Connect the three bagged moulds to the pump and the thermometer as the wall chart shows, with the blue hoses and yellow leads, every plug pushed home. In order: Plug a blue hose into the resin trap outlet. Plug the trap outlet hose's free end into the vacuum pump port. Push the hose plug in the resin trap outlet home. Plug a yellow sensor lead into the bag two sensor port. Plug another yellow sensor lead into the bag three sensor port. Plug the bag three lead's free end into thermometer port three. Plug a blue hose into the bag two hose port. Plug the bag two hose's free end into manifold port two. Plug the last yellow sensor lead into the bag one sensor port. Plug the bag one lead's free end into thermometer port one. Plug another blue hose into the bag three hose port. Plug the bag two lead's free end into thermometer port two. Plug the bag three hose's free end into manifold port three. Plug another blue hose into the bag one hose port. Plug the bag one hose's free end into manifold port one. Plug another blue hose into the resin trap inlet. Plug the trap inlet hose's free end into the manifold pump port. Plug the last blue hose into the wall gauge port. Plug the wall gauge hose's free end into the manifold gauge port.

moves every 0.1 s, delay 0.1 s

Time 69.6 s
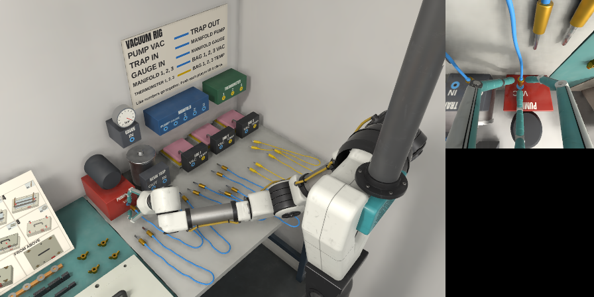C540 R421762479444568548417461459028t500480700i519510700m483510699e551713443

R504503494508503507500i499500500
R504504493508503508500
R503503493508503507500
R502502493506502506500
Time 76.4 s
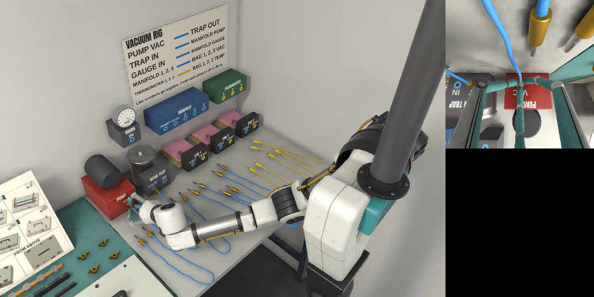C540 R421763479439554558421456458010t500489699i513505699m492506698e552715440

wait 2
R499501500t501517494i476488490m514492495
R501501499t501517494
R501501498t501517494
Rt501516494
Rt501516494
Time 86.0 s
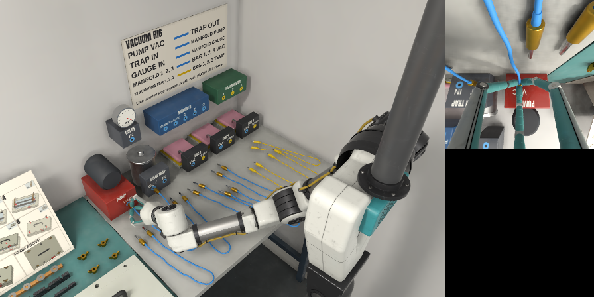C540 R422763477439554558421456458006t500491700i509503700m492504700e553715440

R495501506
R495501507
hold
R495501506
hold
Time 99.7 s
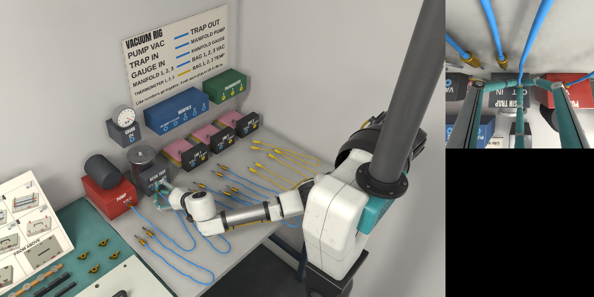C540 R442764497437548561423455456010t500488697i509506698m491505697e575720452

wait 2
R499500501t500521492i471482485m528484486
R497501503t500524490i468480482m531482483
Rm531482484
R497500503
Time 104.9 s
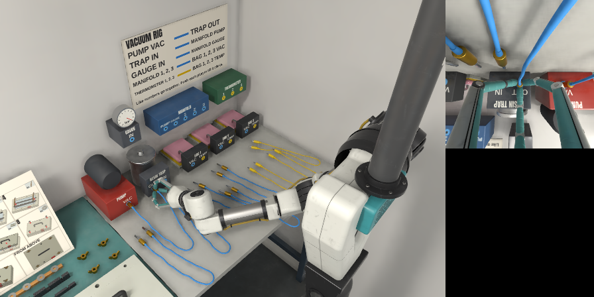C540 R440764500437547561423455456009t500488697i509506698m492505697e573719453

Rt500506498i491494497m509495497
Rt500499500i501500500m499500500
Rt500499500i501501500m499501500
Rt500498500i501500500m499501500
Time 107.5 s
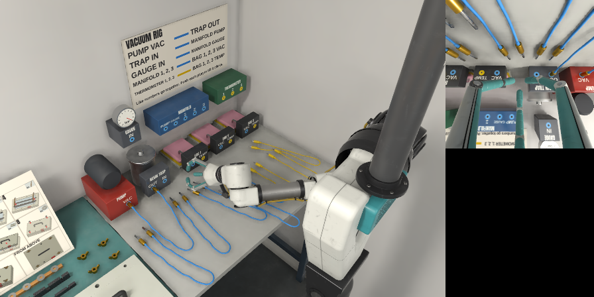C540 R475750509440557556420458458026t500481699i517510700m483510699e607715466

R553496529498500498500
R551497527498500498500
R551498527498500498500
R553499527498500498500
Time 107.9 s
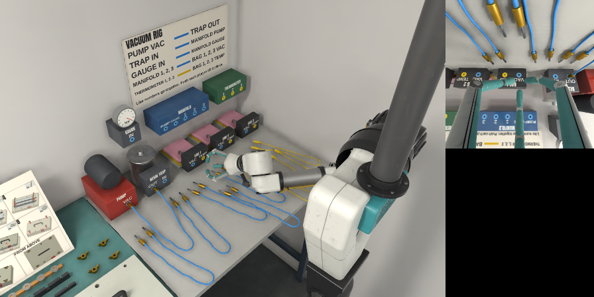C540 R493749520441560554419458458026t500481699i517510700m483510699e624707473

R556499530498500498500
R558499531498500498500
R559500532498499498500
R559501532498499497500
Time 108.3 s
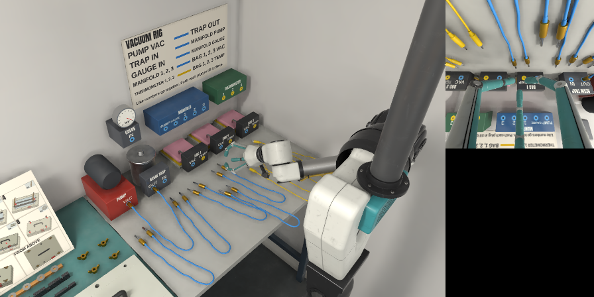C540 R511750530442563553418459460026t500481699i517510700m483510699e640695477

R559502532e540446512
R558503531498500498500e534448510
R556504531498500498500
R552505529498500498500
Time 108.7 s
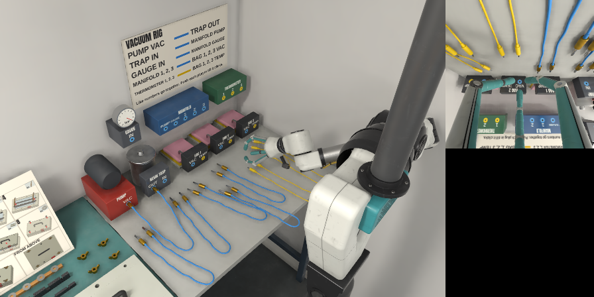C540 R530751540444565551418460460026t500481699i517510700m483510699e653679481

R548505527498499498500
R543507523499499498500
R538507521499500498500
R530509516498500498500
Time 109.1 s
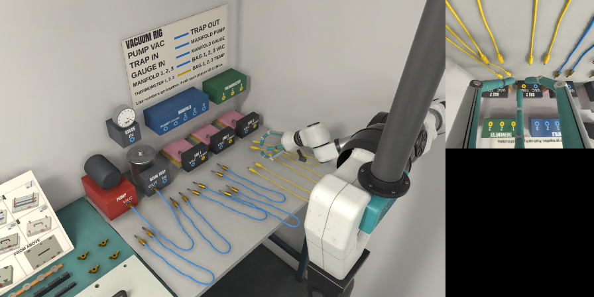C540 R547753550445568549417461460026t500481699i517510700m483510699e660666482

R523509513498500497500
R514511508
R507514503498500498500
R502517500
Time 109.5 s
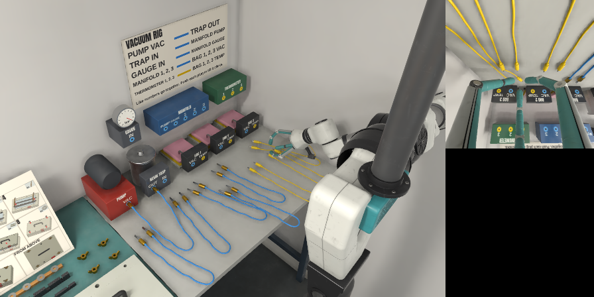C540 R556757555446570547416462461026t500481699i517510700m483510699e661661483

R500517499499500499500
R500513499
hold
hold
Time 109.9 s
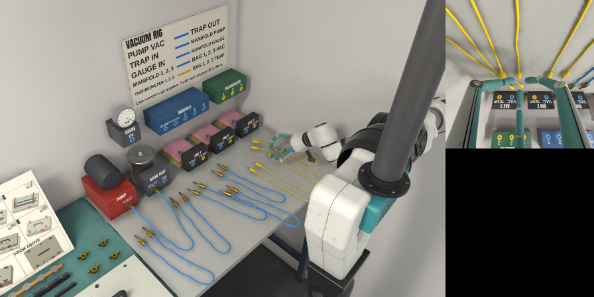C540 R556763556447571546416462461026t500481699i517510700m483510699e660666482

R500499498
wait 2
Re500503498
R500498499e502511492
Re504519486
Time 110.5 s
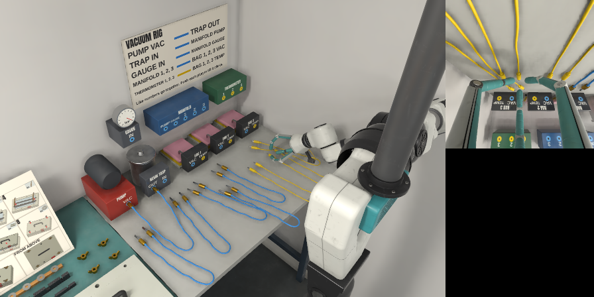C540 R556764556447571546416463461026t500481699i517510700m483510699e660666482

Re505526480
Re504529477
Re502532475
Re500535473
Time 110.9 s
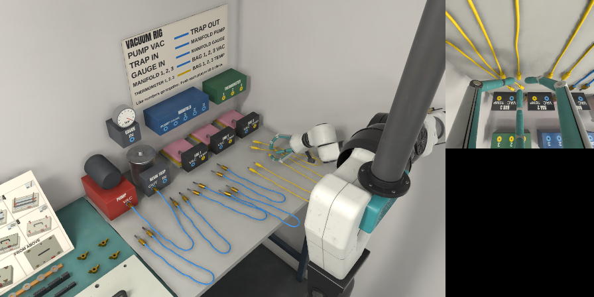C540 R556763556447571546416462461026t500481699i517510700m483510699e661673477

Re497538472
Re494540470
Re490542468
Re485545466
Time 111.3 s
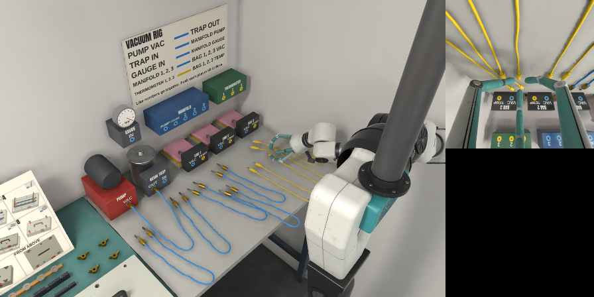C540 R556763556447571546416462461026t500481699i517510700m483510699e661685467

Re479547464
Re472548463
Re465548463
Re459546464
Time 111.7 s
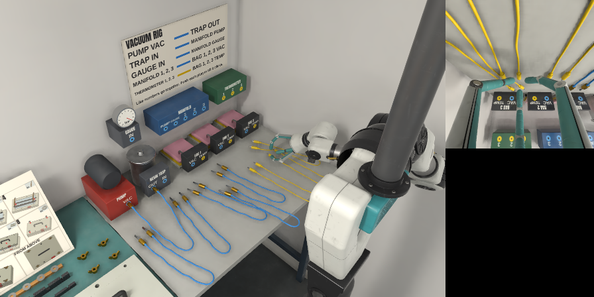C540 R556763556447571546416462461026t500481699i517510700m483510699e655701455

Re465535473
hold
hold
hold
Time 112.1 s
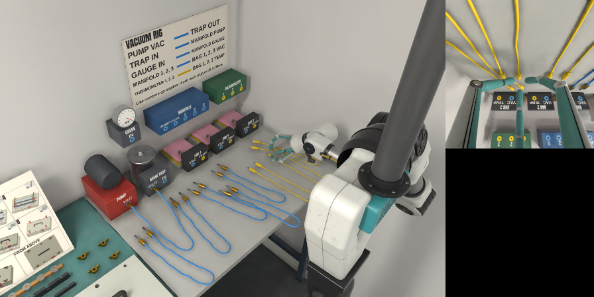C540 R556763555447571546416462461026t500481699i517510700m483510699e644713445

hold
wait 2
R499500500
R499501501500499500500
R498503503
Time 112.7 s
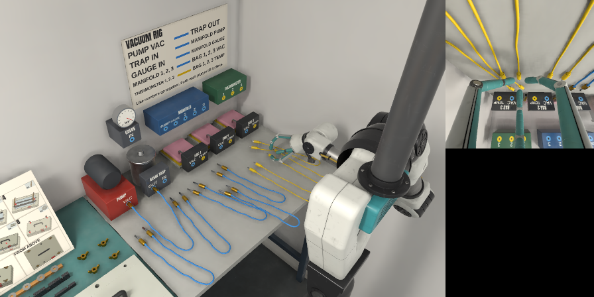C540 R556764556447571546416463461026t500481699i517510700m483510699e643714445

R498504504
R497506504500499500500
R498507503500498499500t500502500i498499500m502499500
R498508501t500503499i495497498m505497498
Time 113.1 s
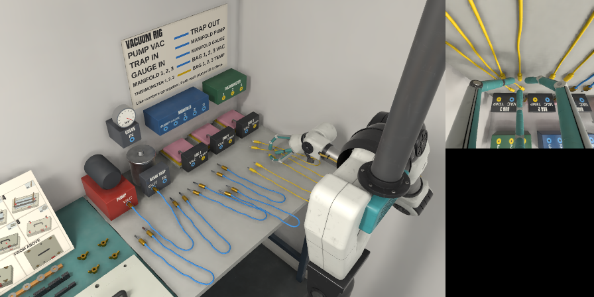C540 R556765557447571545416463460026t500481699i517510700m483510699e643713447

R499508500t500501500i498499500m502499500
R499506499t500501500i498499500m502499500
R499504499t500505499i494496498m506497498
R500502499t500500501i499499500m501500500
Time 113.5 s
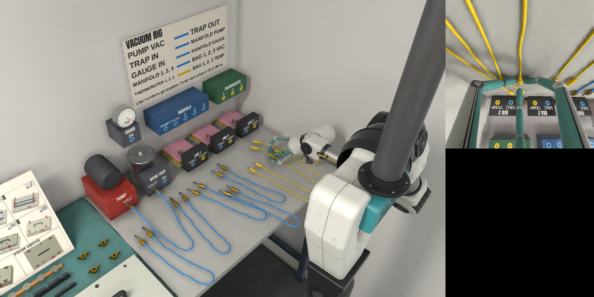C540 R555768558447572544416463459020t500483699i514508699m486508699e642713448

R500501498t500503499i495497499m505497499
Rt500497502i504502502m496502502
Rt500502501m501499501
Rt500497501i503501501m502499501
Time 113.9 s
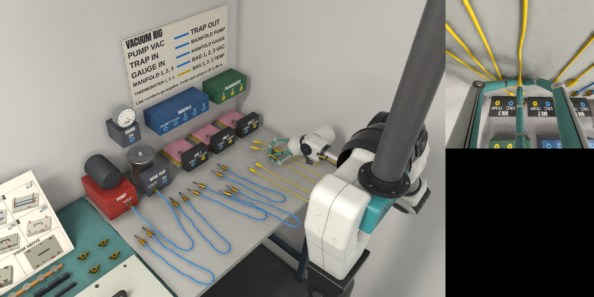C540 R555769558447572545416463459012t500487698i511507699m490506698e642713448

hold
Rt500502499i498498499m501499499
Rt500506499i493495498m505497498
Rt500507498i492495497m506497497
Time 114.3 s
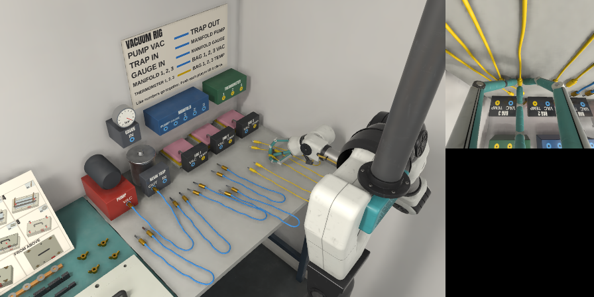C540 R555769558447572545416463459012t500487699i512508699m492505699e642713448

Rt500505499m505497498
Rt500505499i494494498
hold
hold
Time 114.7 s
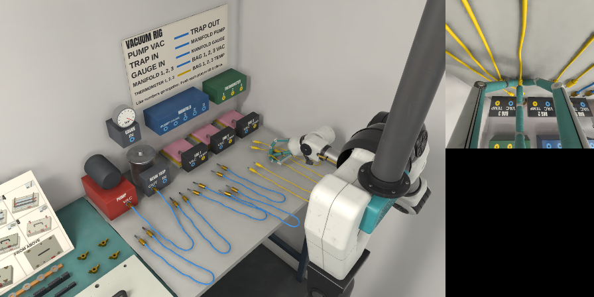C540 R555769558447572545416463459007t500489698i510507699m493504698e642713448

R499496499
R499492499
R499488499
R499486500t500503499i497495498m499502501
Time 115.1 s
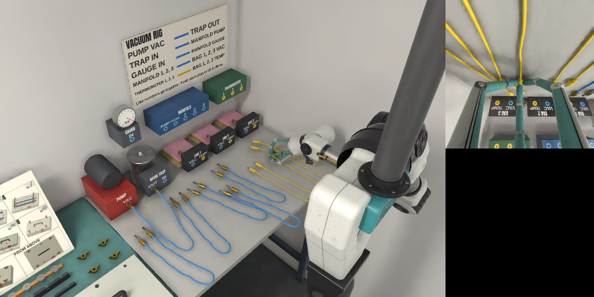C540 R555768558447572544416463459006t500489699i510507699m495502697e642713448

R497487500m498502501e499500502
R494489500501500501500e496502502
R488491500m501499499
R483493501t500503499i498496499m501499500
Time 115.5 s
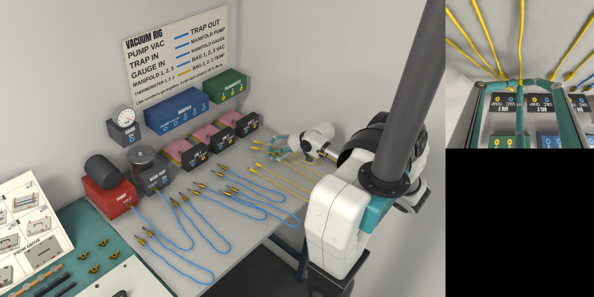C540 R554765558446572545417463459008t500489699i510507699m494504698e642713448

R479494502
R478496504
R477496504501501501500
R477497504
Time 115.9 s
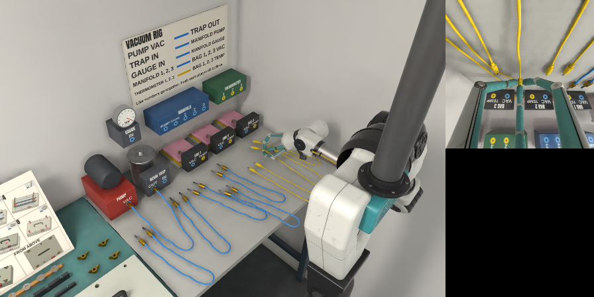C540 R547763559446571545417463459007t500489699i511507699m494503698e638715450

R478497504
R479497504
R480498504
R481498504
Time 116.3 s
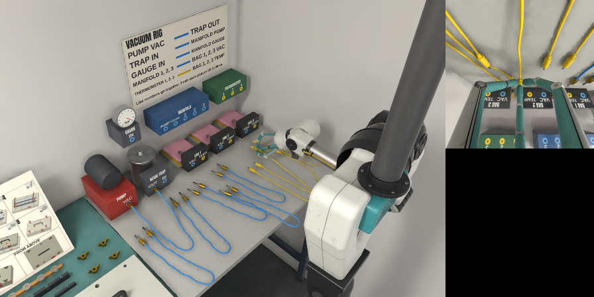C540 R540763561446570546417463459007t500489699i511507699m494503698e632716452

R481499504501500501500
R481498505
R481498505
R481498505e481502507
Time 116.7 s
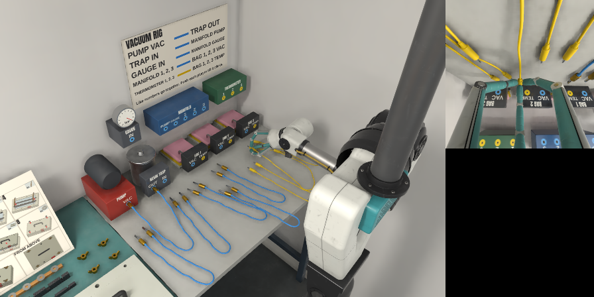C540 R534763563445570546417462459007t500489699i511507699m494503698e626717455

R482499505
R482499505
R481499505501500500500
R481499506
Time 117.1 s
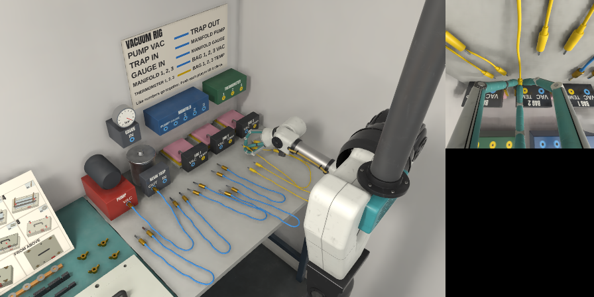C540 R528763565445570546417462459007t500489699i511507699m494503698e620718457

R481499506501500501500
R482499506
R483499505
R485499505
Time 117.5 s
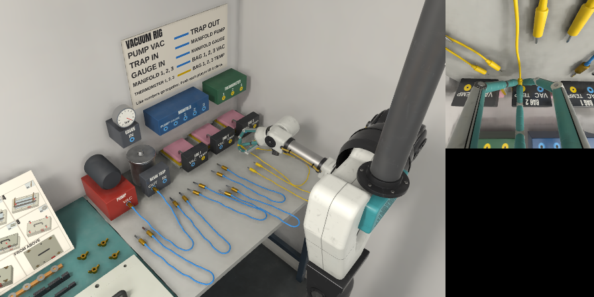C540 R521763568445569547417462459007t500489699i511507699m494503698e615718459

R489499504
R492499503
hold
hold
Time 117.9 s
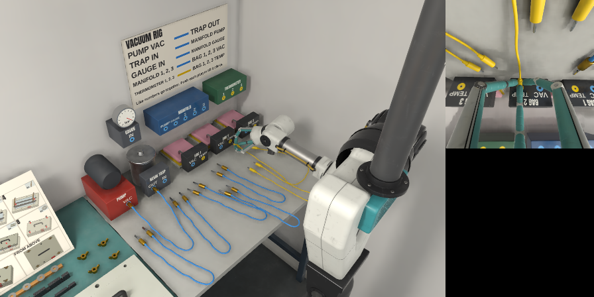C540 R518763570445569547417462459007t500489699i511507699m494503698e611718461

hold
hold
R499498498500501500500
hold
R498497499500502500500
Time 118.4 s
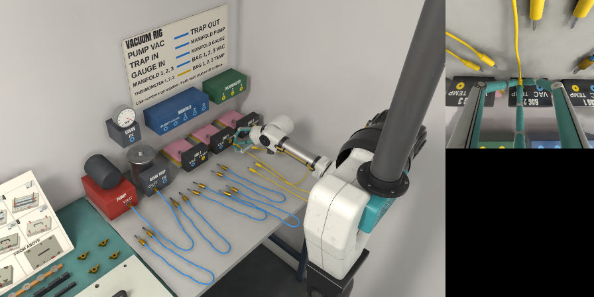C540 R517763570445569547417462459007t500489699i511507699m494503698e610718461

R497497499500502499500
R497497499500503499500
hold
hold
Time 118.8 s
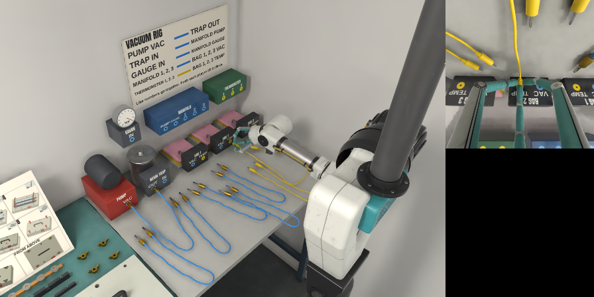C540 R517763570446569548416462461007t500489699i511507699m494503698e608718461

hold
hold
R500497499499500500500
hold
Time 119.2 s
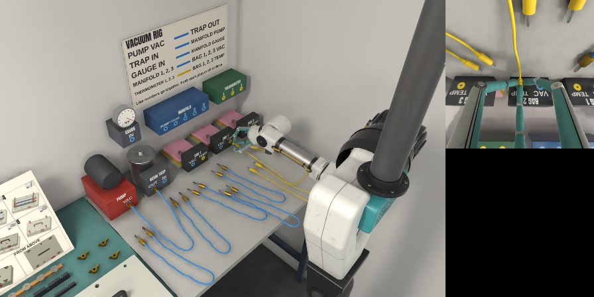C540 R516763570447569549416462462007t500489699i511507699m494503698e607719460

R500496500
R499497500
R499498501
R498499501
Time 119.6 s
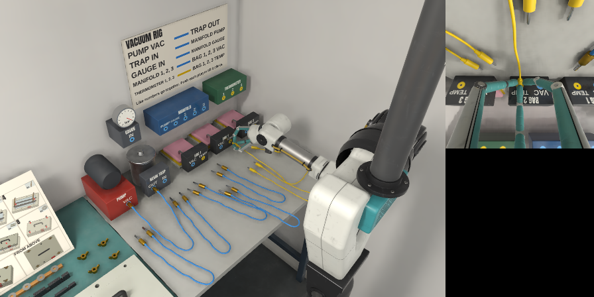C540 R516762570447570548416462462007t500489699i511507699m494503698e607718461

R497499502
R496498502
R496498502
R496498502
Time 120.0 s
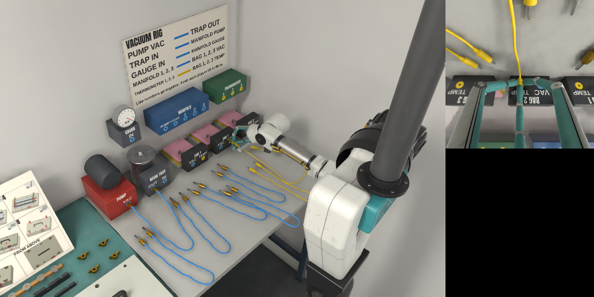C540 R515763571447570548416462462007t500489699i511507699m495503698e606718462

R497498502i496497498
R497498502
hold
Rt500501500i498499500
